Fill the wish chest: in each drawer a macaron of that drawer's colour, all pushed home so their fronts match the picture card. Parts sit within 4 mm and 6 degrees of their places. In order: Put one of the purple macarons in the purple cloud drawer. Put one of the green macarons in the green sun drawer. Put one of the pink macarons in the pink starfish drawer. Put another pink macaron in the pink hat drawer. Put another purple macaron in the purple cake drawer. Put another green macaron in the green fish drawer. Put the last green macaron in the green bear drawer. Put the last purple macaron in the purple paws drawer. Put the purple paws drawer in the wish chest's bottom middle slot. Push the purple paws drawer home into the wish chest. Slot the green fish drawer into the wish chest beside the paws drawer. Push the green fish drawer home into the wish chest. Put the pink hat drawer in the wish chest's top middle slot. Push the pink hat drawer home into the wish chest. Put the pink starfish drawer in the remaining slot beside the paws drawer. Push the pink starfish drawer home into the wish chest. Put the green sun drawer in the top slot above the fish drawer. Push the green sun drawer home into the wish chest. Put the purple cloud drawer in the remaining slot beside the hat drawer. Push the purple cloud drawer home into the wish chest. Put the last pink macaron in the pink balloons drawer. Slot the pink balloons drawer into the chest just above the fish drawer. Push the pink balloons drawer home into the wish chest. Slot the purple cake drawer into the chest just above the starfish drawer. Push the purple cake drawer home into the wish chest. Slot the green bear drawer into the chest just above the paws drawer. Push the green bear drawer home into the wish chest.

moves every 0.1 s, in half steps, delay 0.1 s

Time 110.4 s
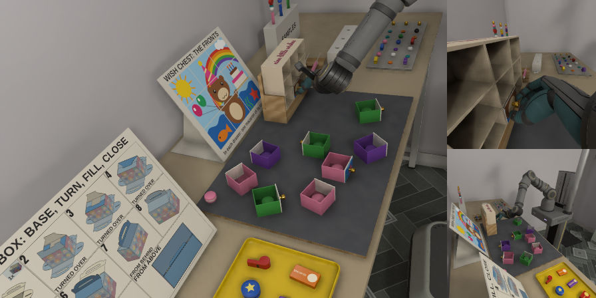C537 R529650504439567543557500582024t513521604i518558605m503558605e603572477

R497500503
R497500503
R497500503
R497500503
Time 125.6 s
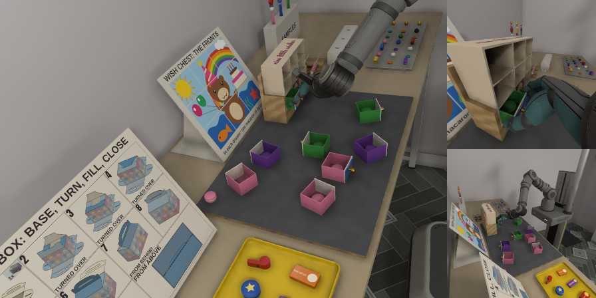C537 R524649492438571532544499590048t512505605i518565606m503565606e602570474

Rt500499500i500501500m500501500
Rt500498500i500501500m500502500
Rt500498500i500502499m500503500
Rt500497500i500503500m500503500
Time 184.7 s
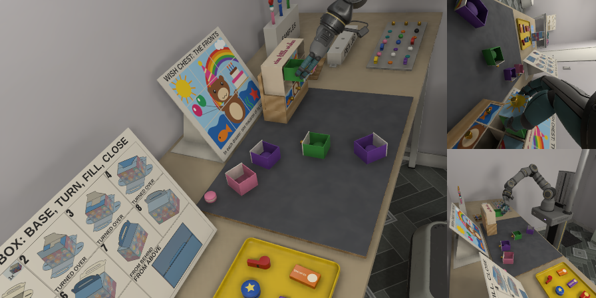C537 R531626487449581529451500413048t513506605i517567605m503567605e639562492

R491500505
R489500505
R487498506
R486498508
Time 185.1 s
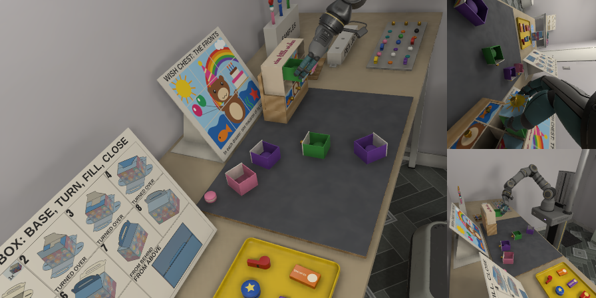C537 R530626487448581529451500413048t513507605i518567605m503567605e638562493

R486498508
R486500508
R486500508
R486500508
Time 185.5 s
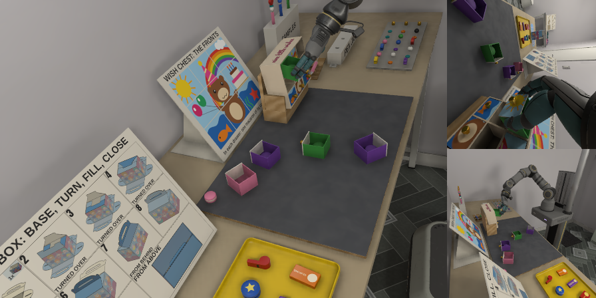C537 R528626488448580529451500413048t513507605i518567605m503567605e636563493

R486500508
R500500500
Rt497510499
hold
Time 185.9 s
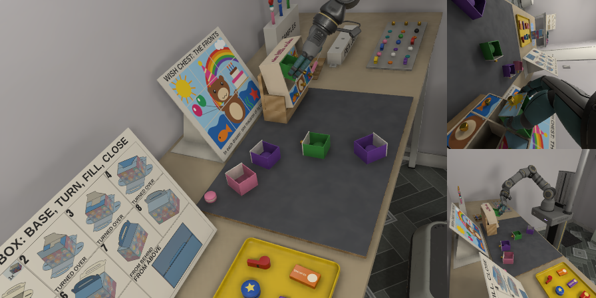C537 R527626489448580529451500413048t514506605i518567605m503567605e636564493

R502498499
hold
hold
hold
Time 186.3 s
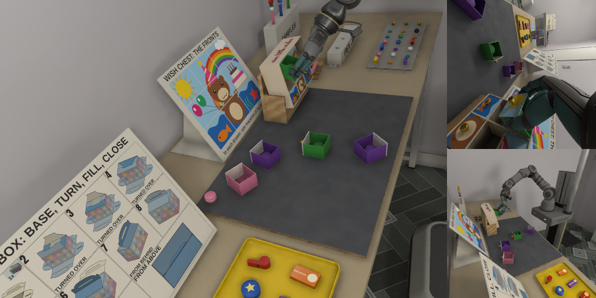C537 R527626489448580529451500413048t512507605i518567605m503567605e636563493

R502498499
hold
R503498497
hold
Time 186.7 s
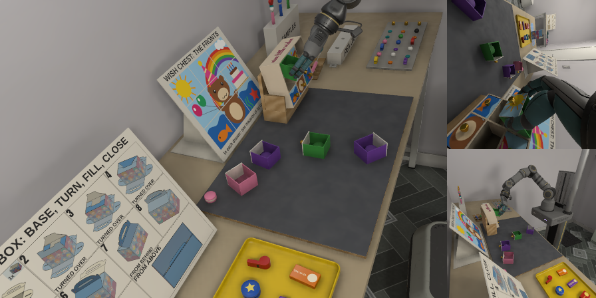C537 R527626489448580529451500413048t512507605i518567605m503567605e636563493

R503498497
hold
R504498499499500498500t501509500m500496499
hold
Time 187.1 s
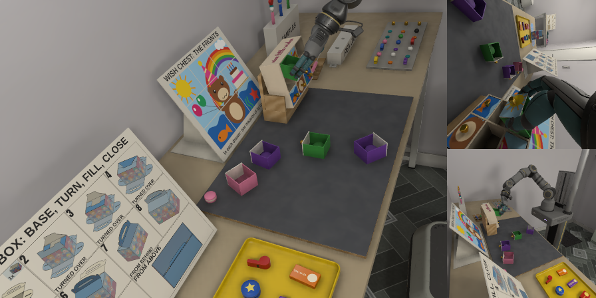C537 R528626488448580529451500413048t511507604i518567605m503568606e637563493

R504498499497500497500
R502496499496500495500
R502496499
R502496499496498495500
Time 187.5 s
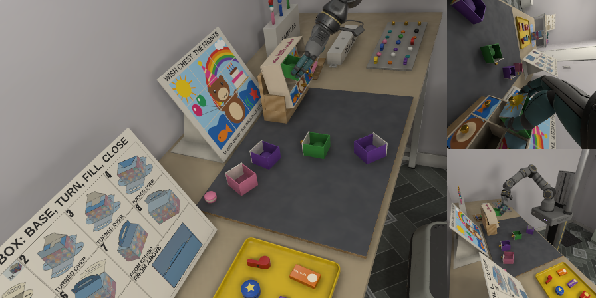C537 R528625488450582528451500413048t512506605i518566605m503567605e637563492

R504498499496498495500
R504496499
R503496497496500495500
R503496497496500495500
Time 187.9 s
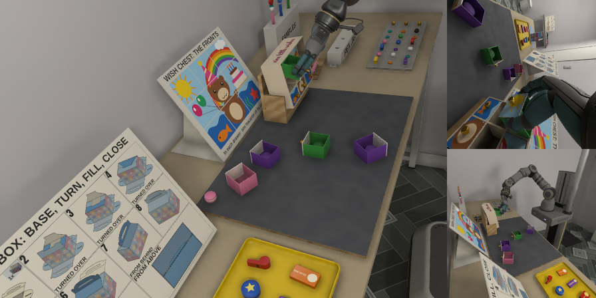C537 R529625488451583526452500412048t512506605i518566605m503567605e636563492

R502498499496500495500
R502498499496500495500
R502496499
R502496499497500497500
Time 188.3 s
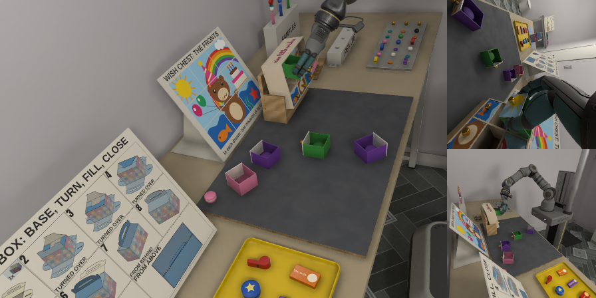C537 R529625487454585525452499412048t512506605i518566605m503567605e636562492

R502494499497500497500
R502496499496500495500
R504496499496498495500
R504496499496498495500
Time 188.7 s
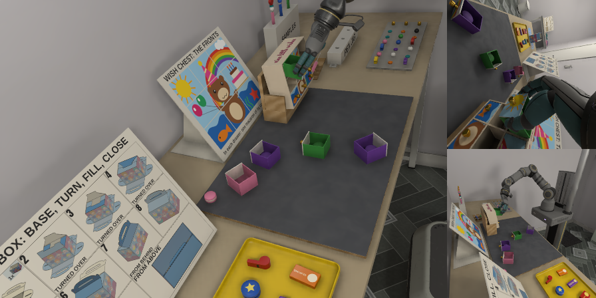C537 R530624487456587523452499413048t512506605i518566605m503567605e635562491

R504496499496498495500
hold
R502496501
R501498502499500498500
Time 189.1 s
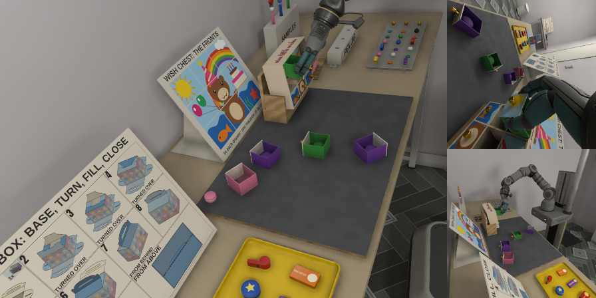C537 R530624487458588522452499412048t512506605i518566605m503567605e635562491

R501498502
hold
hold
hold
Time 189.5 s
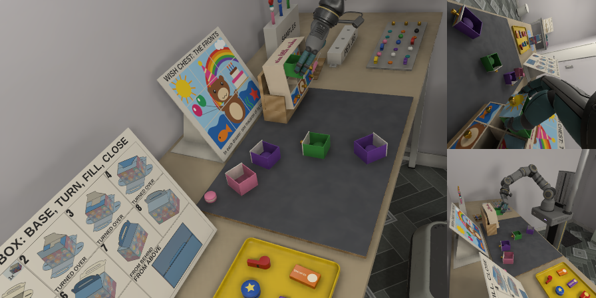C537 R530623487458588521452499412048t512506605i518566605m503567605e635562491

R502498499499502498500
R503498497t501510500m500497500
R505498496497502497500
R505498496496502495500
R503498497
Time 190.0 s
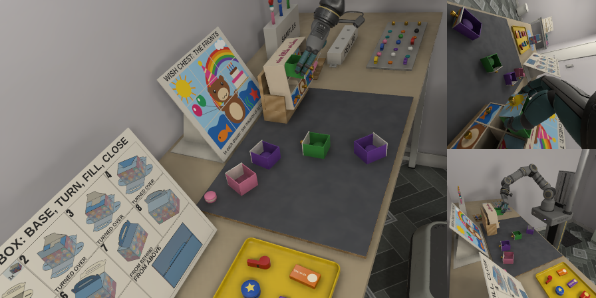C537 R531623486460589521451499413048t513506605i518567605m503567606e635561491

R503498497498502494500
R503498497498502494500
R505498496
R505496496496500495500
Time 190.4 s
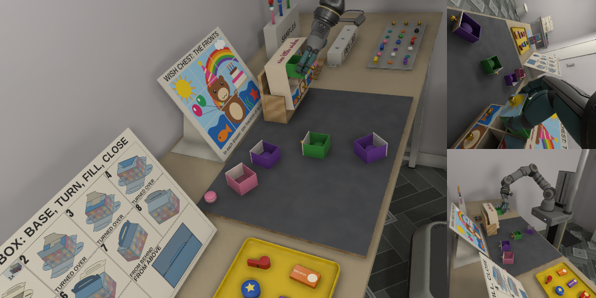C537 R532623486462590521451499413048t513506605i518567606m503567606e635561490

R505496496496500495500
R503496497
R505496496498502494500
R505496496
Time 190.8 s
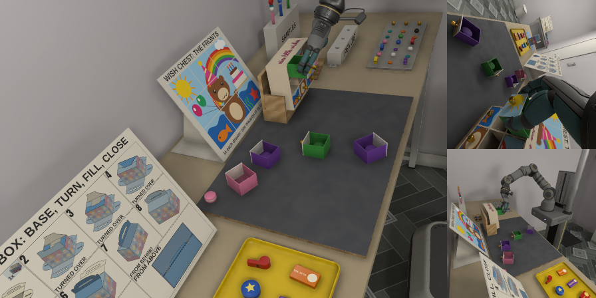C537 R533623485465592519450499413048t513506605i518567605m503567606e635561490

R505496496498502494500
R503496497
R503498497497502497500
R503498497
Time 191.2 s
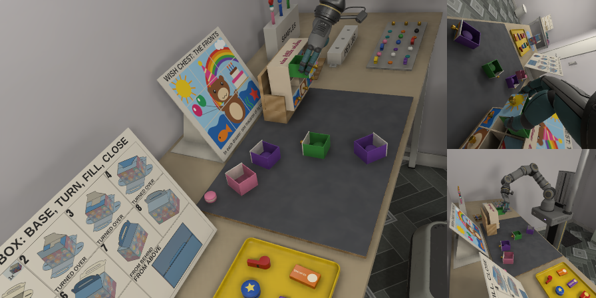C537 R533622485467593519450500414048t513506605i518567605m503567606e634560489

hold
R504500499499500498500
R504500499
R504500499
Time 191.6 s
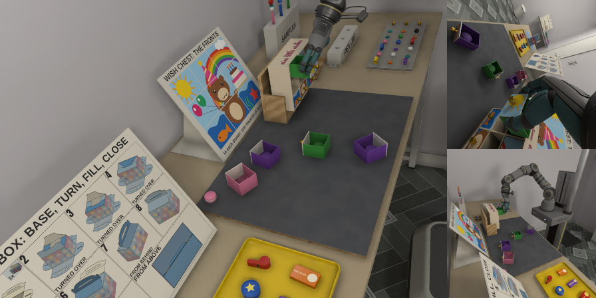C537 R534622484468593518449500414048t513506605i518567605m503567606e635559489

R504500499
R504498499
hold
R504498499
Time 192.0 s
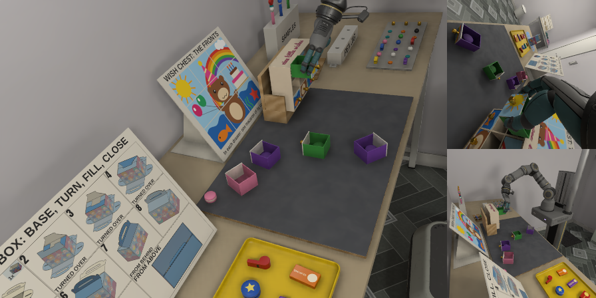C537 R535622484468593518449500414048t513506605i518567605m503567606e635559488

R504500499
R504500499
R504498499
hold
